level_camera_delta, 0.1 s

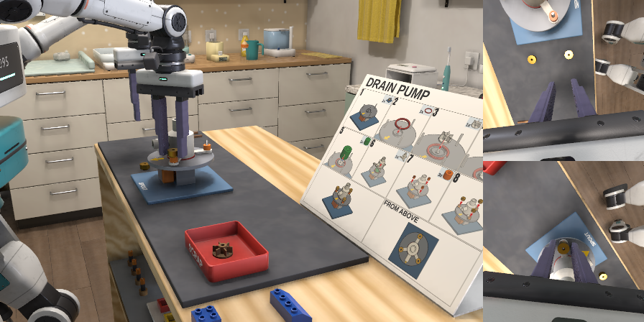R -144 302 973, 0 100 0, -93 0 38, 33. L -240 279 1197, 0 100 0, -92 0 -40, 34. Camera 416, 0 32 95, 100 0 0

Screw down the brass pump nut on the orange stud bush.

R500500500500500500505 L500500500
